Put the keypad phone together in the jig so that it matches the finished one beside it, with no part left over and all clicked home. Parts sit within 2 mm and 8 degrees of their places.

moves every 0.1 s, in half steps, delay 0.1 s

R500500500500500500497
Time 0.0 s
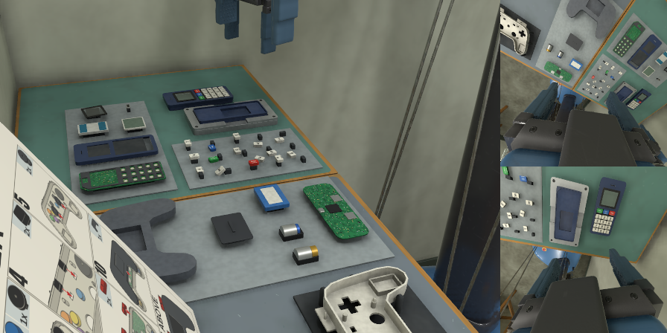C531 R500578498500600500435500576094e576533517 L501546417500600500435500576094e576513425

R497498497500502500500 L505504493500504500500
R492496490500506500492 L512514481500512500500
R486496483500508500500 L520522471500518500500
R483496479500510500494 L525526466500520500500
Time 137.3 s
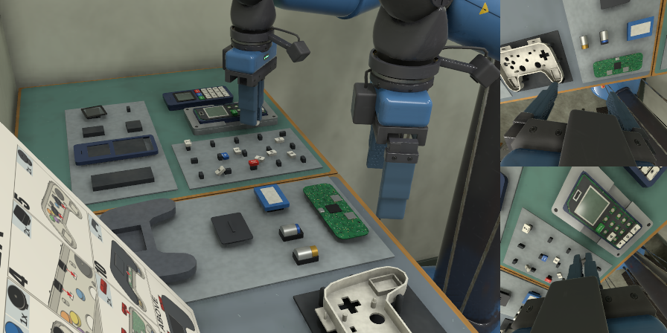C531 R501599464500600500549500587009e563551513 L539582384500600500508500600094e608546418

R498500527500532500500
R498500527500532500500
R496498528500532500500
R496498528502530500500
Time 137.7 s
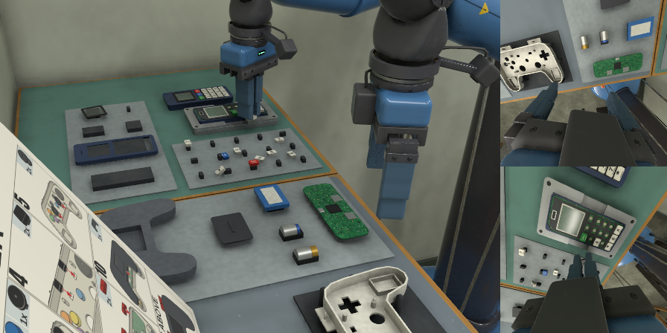C531 R500600470500600499569500573009e566551515 L539582384500600500508500600094e608546418

R496500528502530500500
R496500528500532502500
R496500528500532502500
R496500528500532500500
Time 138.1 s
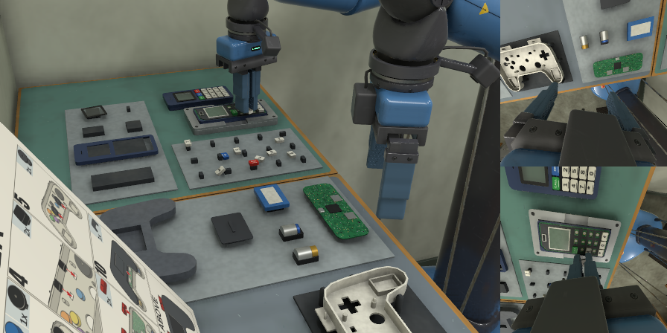C531 R499599477500600500584500554009e568551516 L539582384500600500508500600094e608546418

R496500528500532500500
R498500527500530500500
R499506523500520500500
R498512517502508500500
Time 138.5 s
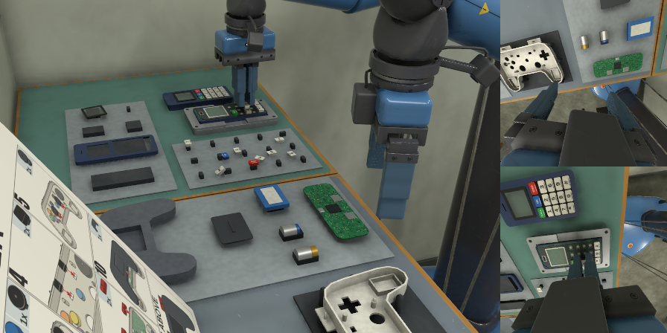C531 R498600483500600500594500533009e570551517 L539582384500600500508500600094e608546418

R498510509
hold
R500500500
hold
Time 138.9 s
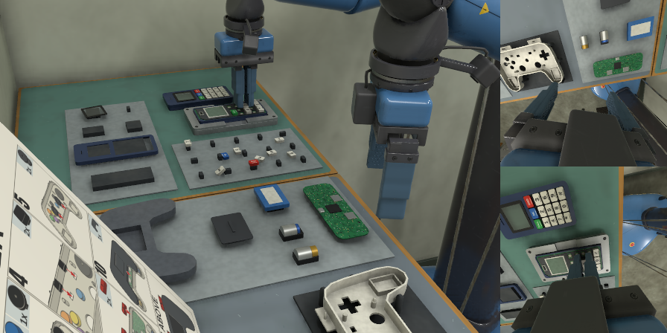C531 R498601484500600500595500531009e570551517 L539582384500600500508500600094e608546418

hold
R500500500498502500500
hold
R500500500500500500500
hold
R500502500
